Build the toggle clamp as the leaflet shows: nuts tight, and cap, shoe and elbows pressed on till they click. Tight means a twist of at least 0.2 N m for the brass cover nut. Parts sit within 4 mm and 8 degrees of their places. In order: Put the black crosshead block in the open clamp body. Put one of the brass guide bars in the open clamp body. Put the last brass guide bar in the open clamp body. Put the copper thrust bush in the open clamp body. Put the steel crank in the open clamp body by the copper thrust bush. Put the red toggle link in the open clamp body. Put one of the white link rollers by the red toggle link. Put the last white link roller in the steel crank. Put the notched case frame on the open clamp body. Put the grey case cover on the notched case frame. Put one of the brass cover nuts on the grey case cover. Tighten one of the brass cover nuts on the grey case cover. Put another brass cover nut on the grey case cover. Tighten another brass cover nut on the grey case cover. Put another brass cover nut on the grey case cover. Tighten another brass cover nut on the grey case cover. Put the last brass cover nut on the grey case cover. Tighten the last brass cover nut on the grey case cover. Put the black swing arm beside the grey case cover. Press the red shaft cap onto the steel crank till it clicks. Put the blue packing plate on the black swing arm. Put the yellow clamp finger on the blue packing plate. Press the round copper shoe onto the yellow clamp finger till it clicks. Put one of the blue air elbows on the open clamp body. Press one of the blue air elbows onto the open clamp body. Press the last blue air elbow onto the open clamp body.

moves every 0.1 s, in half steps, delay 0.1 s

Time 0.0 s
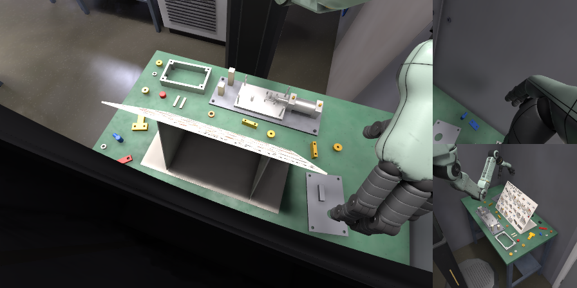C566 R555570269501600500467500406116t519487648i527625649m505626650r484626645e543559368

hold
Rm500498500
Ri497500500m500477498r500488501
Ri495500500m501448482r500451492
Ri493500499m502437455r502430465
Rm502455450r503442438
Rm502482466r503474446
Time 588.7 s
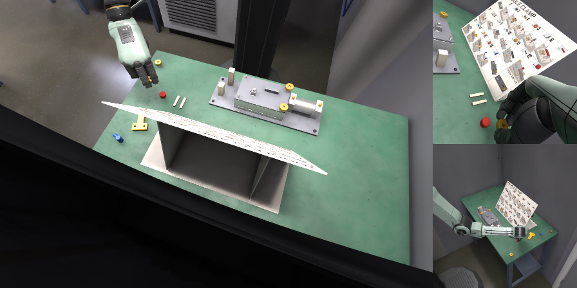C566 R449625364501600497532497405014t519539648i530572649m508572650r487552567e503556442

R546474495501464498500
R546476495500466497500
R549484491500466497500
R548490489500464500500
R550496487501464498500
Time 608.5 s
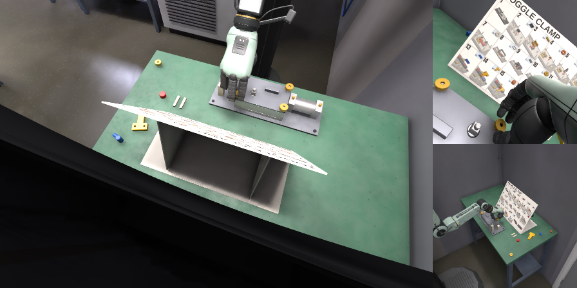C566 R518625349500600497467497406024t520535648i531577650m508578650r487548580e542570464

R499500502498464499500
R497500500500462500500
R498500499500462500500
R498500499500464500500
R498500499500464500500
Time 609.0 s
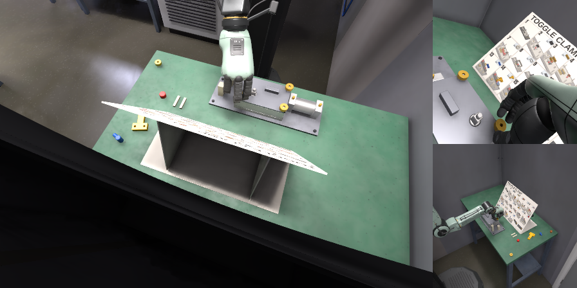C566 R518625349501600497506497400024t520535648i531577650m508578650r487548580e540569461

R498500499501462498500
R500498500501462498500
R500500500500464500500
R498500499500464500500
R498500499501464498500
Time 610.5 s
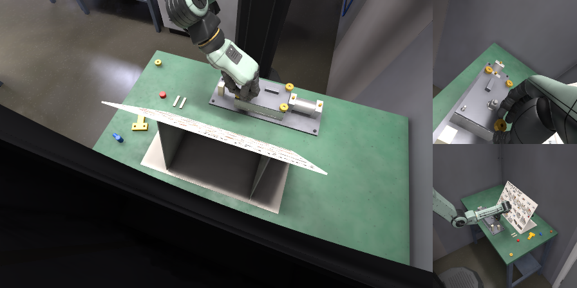C566 R516625349503600499591496458024t520535648i531577650m508578650r487548580e524560433

R498500499502462501500
R498500499500466500500
R500498500501480498500
hold
hold
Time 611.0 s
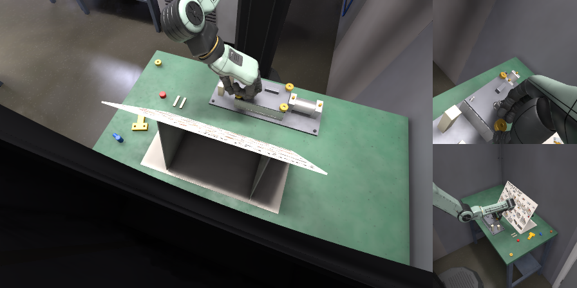C566 R516625349504600500599497488024t520535648i531577650m508578650r487548580e520554423

hold
R500502500500484500500
R500502497500468500500
R501498496500462500500
R501498498500462500500
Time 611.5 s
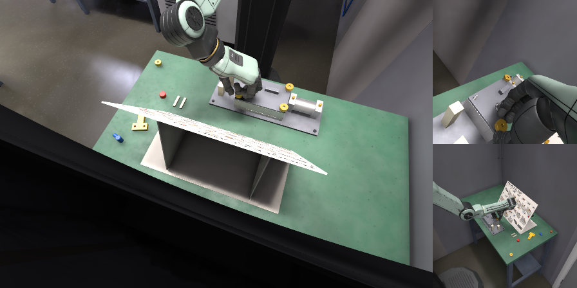C566 R516625349504600500600496497024t520535648i531577650m508578650r487548580e519551419

R500500500502464501500
R500502500502464501500
R500502500500462500500
R500504500500464500500
R501506498500464500500
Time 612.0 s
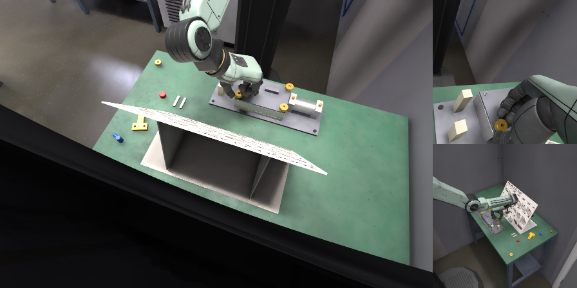C566 R516625348503600502595497532024t520535648i531577650m508578650r487548580e518542407

R501506498500466500500
R500502500500478500500
R502500501
hold
hold
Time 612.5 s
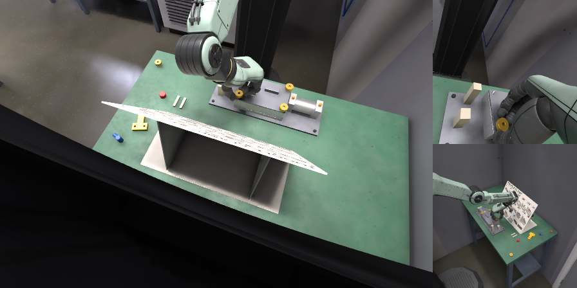C566 R516626348503600502582496557024t520535648i531577650m508577650r487548580e518533398

Rt500502500i499498500m500497500
R502498501t500503500i499496500m500496500
Rm500496500
Rt500498500i500496500m500501500
Ri500496500m500501500
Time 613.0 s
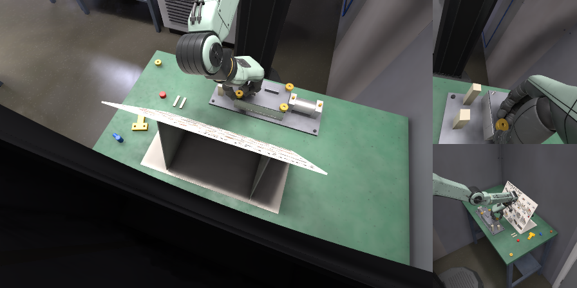C566 R516626348503600502582496557019t520536648i530574650m508574650r487548580e518534399

Rt500499500i500496500
Rt500504499i500499499m500498499
Rt501510498i499497498m500495498r500500497
R498500499t501510498r500500496
Rt501510498i499496499m500495499
R498498499t500511497i499494498m499494498r500500497
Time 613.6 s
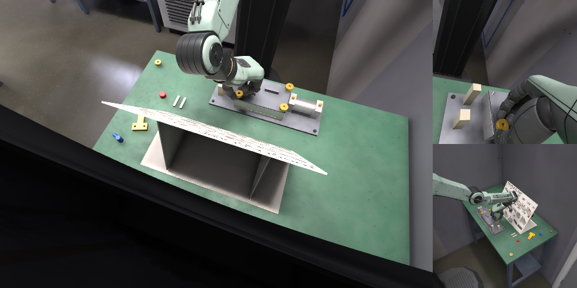C566 R516626348503600502582496557017t520537648i530572649m508574649r487548576e518534399

Rt501513496i499493498m499493497r500500497
Rr500500497
Ri499492498m500492497r500501497
Rr500501497
Rt500512497r500501497
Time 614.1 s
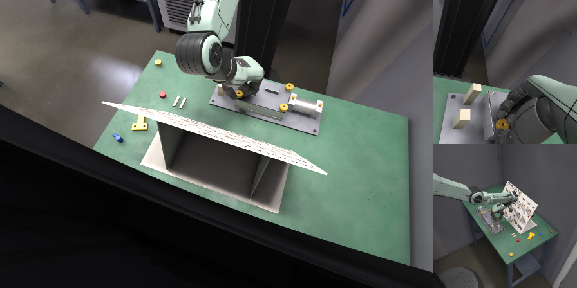C566 R516626348503600502582496557016t520538648i531572650m508573649r487549572e518534399

Rt500515496i499491497m500491497r500501497
Rt500513496i499492497m500492497
Rt500515495m499491496r500501498
Rt501517495i498491497m499490496r500502499
Rt501520494i498490497m499489496
R498500499499508502500
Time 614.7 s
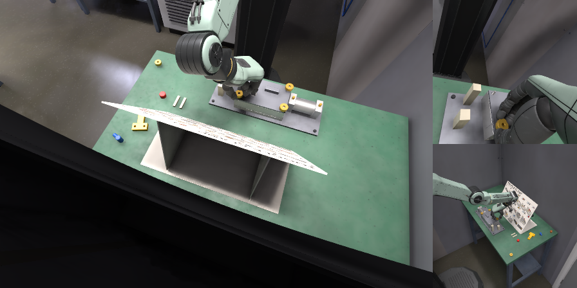C566 R516626348503600502582496557015t520538648i531571649m508573649r487551568e518534399

R498500499502524501500t501516495i498491497m500490496
R500500500500536500500t501517494i498490496m499489495
R499500502500538500500t502518494i498490496m499488495
R497500500500538500500t502519494
R498500499500538500500
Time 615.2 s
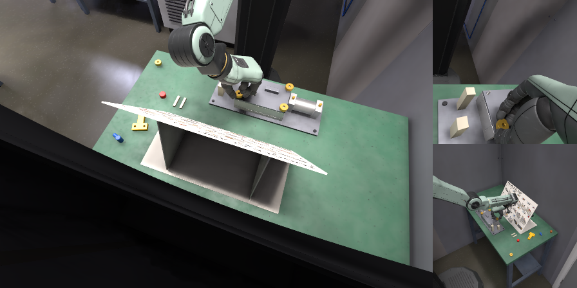C566 R516626348503600502592497540015t519539648i531571649m508573650r487552568e518542407

R498500499497538500500
R498500499497538500500
R500500500500538500500
R499500502500538500500
R497500500498538499500t503515495i498492497m500490495
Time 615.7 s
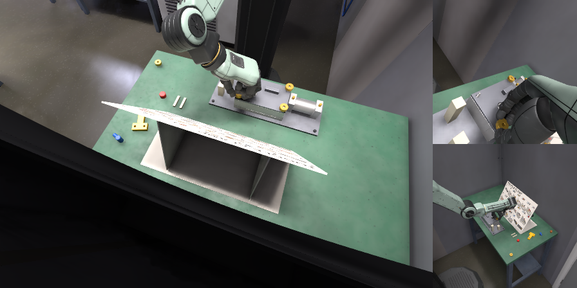C566 R516626349503600501600497501014t519539648i531571649m507573650r487552568e519551418

R498498499498536499500t503512496i498493498m500491496
R500498500500536500500t503515495i498491497
R499500502500538500500t503517495i498490497m500490496
R499500502500538500500t502515495i498491497
R499498502499538502500t502513496i498492497m500492496
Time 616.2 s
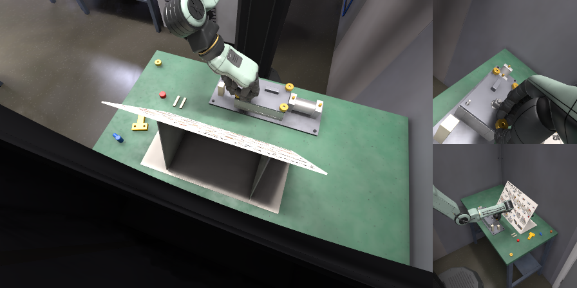C566 R516626349504600500594497465014t519539648i531572650m508573649r487552568e523559430

R499500502499536502500t502515496i498491497m500490496
R499500502500536500500t503517494i498490496m500489495
R499500502500538500500t503518494i498489496
R499500502499538502500
R499498502499536502500
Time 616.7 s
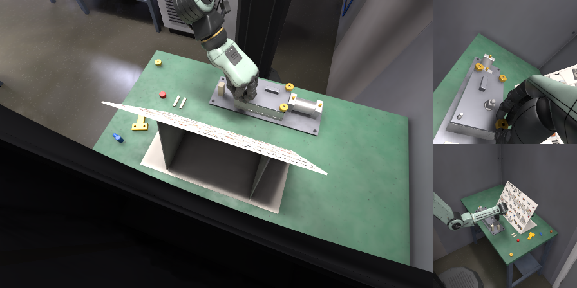C566 R517626349503600499575497434014t519539648i531571649m508573649r487552568e528564441

R499500502500536500500
R500500500500538500500
R499498502499538502500
R499498502499536502500
R499500502500536500500t503515495i497490497m499490495
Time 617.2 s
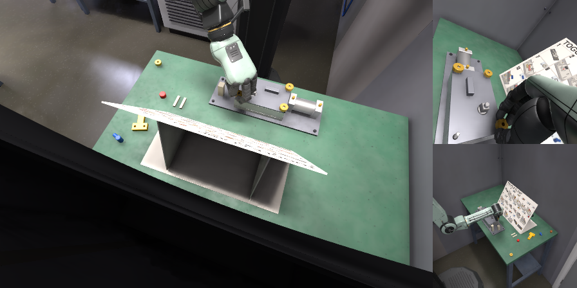C566 R517626349502600498547497412014t519540648i531571649m508573649r487552568e534568452

R499498502500536500500t503518494i497489496m499489495
R499498502499536502500
R499500502499538502500
R499498502499538502500
R499498502499536502500
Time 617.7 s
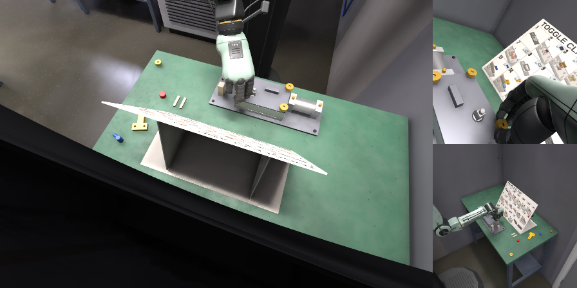C566 R518626349502600497517497402014t520539648i531572650m507572649r487552568e539569459

R499500502500536500500
R499500502500538500500
R499500502502538501500
R499500502502536501500
R499500502500536503500
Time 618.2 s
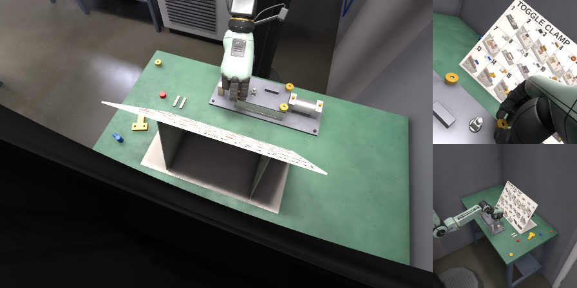C566 R518626349501600496481497402014t520539648i531572650m507572649r487552568e542570464

R499498502499538502500
R499498502500538500500
R500500500502536501500
R500500500502536501500
R499498502500538500500
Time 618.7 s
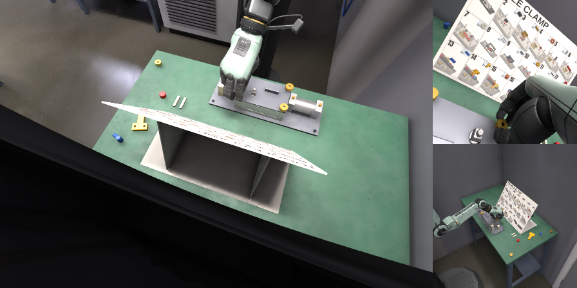C566 R518626348499600497444497417014t520539648i531571649m507572649r487552568e543570463

R499498502500538500500
R500500500502536501500t501518494m500491496
R499500502503536500500
R499498502501538498500
R499498502500538500500
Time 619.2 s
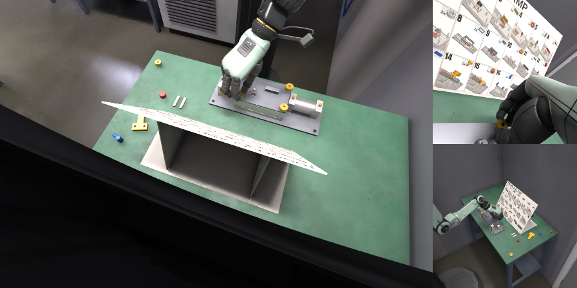C566 R518626348498600497419497442014t520539648i531571649m507571649r487552568e543569456

R499498502502536501500
R499498502502536501500
R499498502500536500500
R499498502501538498500
R500498500503538500500
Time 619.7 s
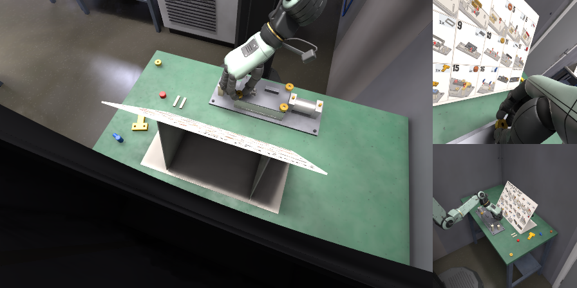C566 R518626347497600498403496474014t520539648i531571649m507571649r487552568e545567447

R500498500503536500500
R499498502500536500500
R499498502500538500500t501516495i498491497m500493497
R499500502503538500500t500513496i498492497m501494497
R499500502503536500500t501515495i498491497m500493497
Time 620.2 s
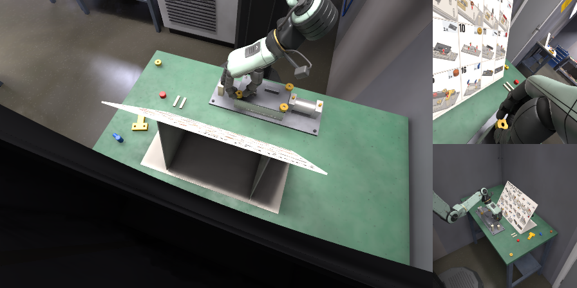C566 R518626347497600499401497511014t519539648i531571649m507571649r487552568e546563435

R499498502500536500500t501513496i498492497m500494497
R499498502500536500500t501514496
R500500500501536498500t501513497i498493498m500494498
R500498500501538498500t502515496i498492498
R500498500500528500500t502518495i498491497m500492497
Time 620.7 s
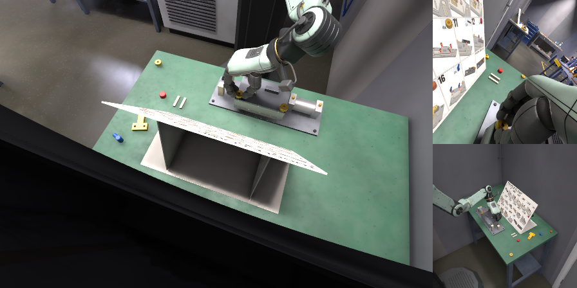C566 R518626347497600500411497545014t518538648i530571649m508572649r487552568e546557422

R500500500500512500500t502513496i499493497m500494497
hold
Ri499494498
hold
R499500502500510500500
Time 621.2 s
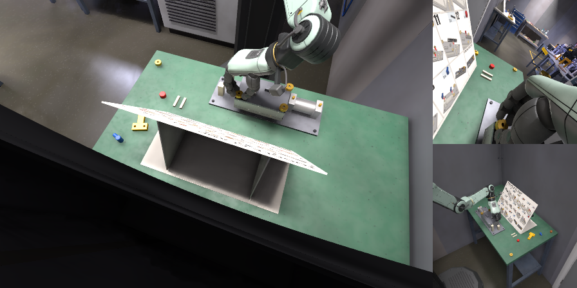C566 R518626347497600501417497556014t518538648i531571649m508572649r487552568e545554418

R500500500500524500500
R500500500501534498500
R500500500501538498500i498493498
R500498500500538500500
R500498500500536500500t503513497
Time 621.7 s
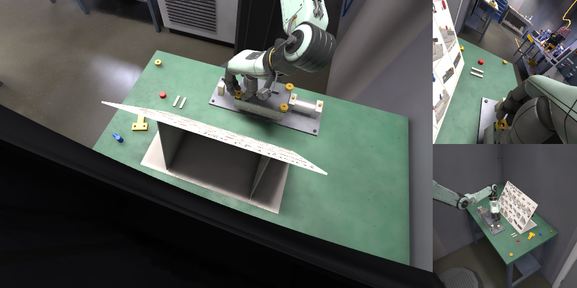C566 R517626347497600501430497571014t518538648i531571649m508572649r487552568e543549410

R500500500501536498500
R500498500501538498500
R498498499500538500500
R498500499500536500500
R499498502501528498500t503514495i498492497
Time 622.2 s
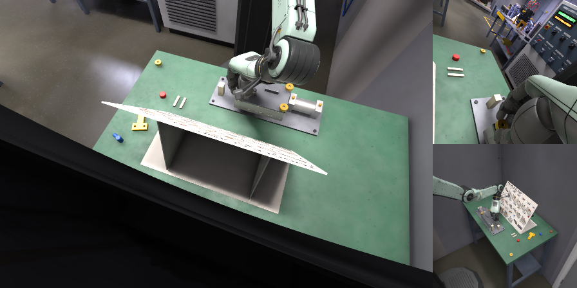C566 R517626347498600502463497593014t519538648i530571650m508572649r487552568e539539399

Rt503513496
Rm500494498
R500498500500500500500t503516495m500493497
Rt503514496i499493498m500494498
hold
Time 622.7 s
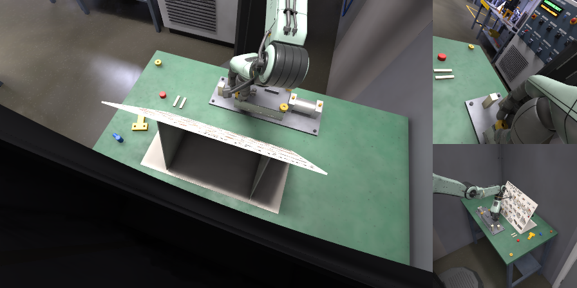C566 R517626347499600503475497597015t519538648i530571649m508572649r487552568e537534395

Rt501507498i499497499m500497499
Rt499500500i499500500m500500499
Rt500499500m500501500
Ri500501500
Rt501500500m500501500
Rt500499500i500501500m500501500
Ri500502500m500502500
Rt500499499i500502499
Ri500501499
Rt500501500
Rt500500501i500502501m500501500r500498504
Rm500502500r500497508
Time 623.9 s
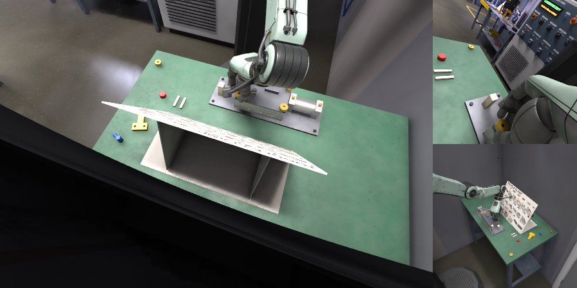C566 R517626347499600503475497597021t519535648i530575649m508575649r487552568e537534395

Rr500497508
Rt501500500i500501500r500499506
Rr500499504
R500498500500492500500r500500503
R500496500500476500500
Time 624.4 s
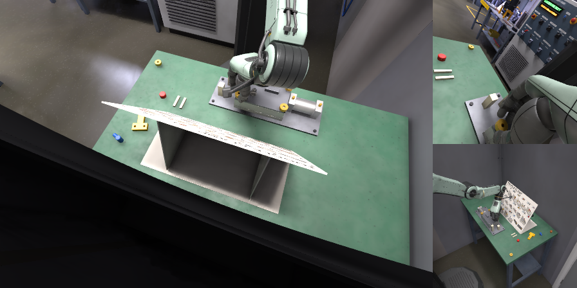C566 R517626347499600503475497597023t519535649i530577650m508577649r487549577e537534395

R502494501500466500500r500500501
R502492501500462500500
R500494500499462502500
R500498500499462502500
R500502503500464500500
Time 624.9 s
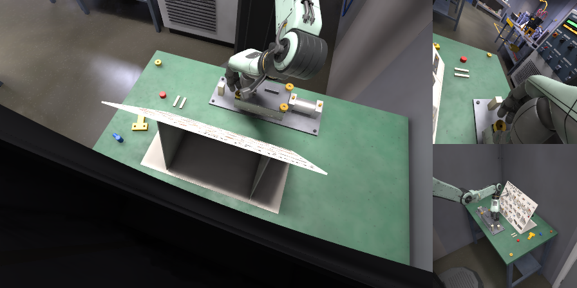C566 R517624346498600502447497585024t520535648i530577650m508577649r487548580e541544405

R502502501500464500500
R500500500499462502500
R500500500499462502500
R500502503500464500500
R500500500500464500500
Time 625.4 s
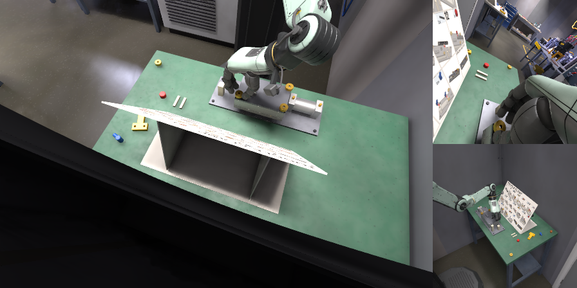C566 R518624347497600501420497561024t520535648i530577650m508577649r487548580e545553416

R500500500499464502500
R502500501499464502500
R500500503499462502500
R502500501500462500500
R500502503500464500500
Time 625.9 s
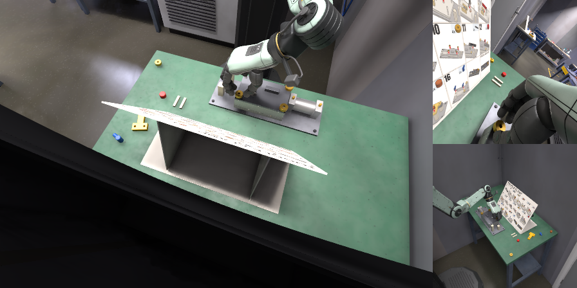C566 R518624347497600501405497532024t520535648i530577650m508577649r487548580e546560428

R499502502500464500500
R499500502499464502500
R500500500497464500500
R502500501498462499500
R499500502500462500500
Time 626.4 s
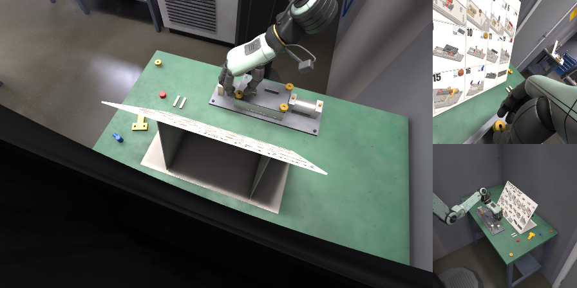C566 R518624347497600499400497493024t520535648i530577650m508577649r487548580e545565440

R499500502500464500500
R500500500498464499500
R500500500497464500500
R499500502499464502500
R499500502500464500500
